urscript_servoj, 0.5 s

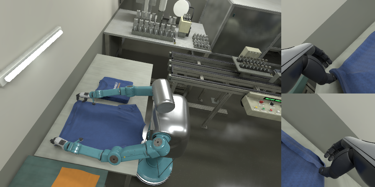R joints 79 10 -63 31 17 -24 47, 827 -192 38, 47 0 -88, 88 1 47, 31, tips 15 24 124, 21 69 126, 4 70 125. L joints 70 14 -32 34 48 -17 -15, 822 243 36, 53 -9 -84, -83 14 -54, 30, tips 15 -24 124, 21 -69 126, 4 -69 125. Torso joints 223. Base. Camera 267 682 1219, 1 -69 -73, -98 -15 13
servoj([1.3781, 0.1740, -1.0983, 0.5375, 0.3034, -0.4110, 0.8200]) # right
rq_move(173) # right
set_thumb([0.015, 0.024, 0.124]) # right
set_index([0.021, 0.069, 0.126]) # right
set_middle([0.004, 0.070, 0.125]) # right
servoj([1.2163, 0.2450, -0.5613, 0.5958, 0.8399, -0.3003, -0.2604]) # left
rq_move(175) # left
set_thumb([0.015, -0.024, 0.124]) # left
set_index([0.021, -0.069, 0.126]) # left
set_middle([0.004, -0.069, 0.125]) # left
set_torso([0.223])
set_base([0.000, 0.000, 0.0000])

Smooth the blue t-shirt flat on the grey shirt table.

servoj([1.4411, 0.3009, -1.1004, 0.7462, 0.5576, -0.5639, 0.6027]) # right
rq_move(174) # right
set_thumb([0.015, 0.023, 0.124]) # right
set_index([0.021, 0.070, 0.126]) # right
servoj([1.2127, 0.3929, -0.5902, 0.7053, 1.1767, -0.4231, -0.5957]) # left
rq_move(176) # left
set_thumb([0.015, -0.025, 0.124]) # left
set_index([0.021, -0.069, 0.125]) # left
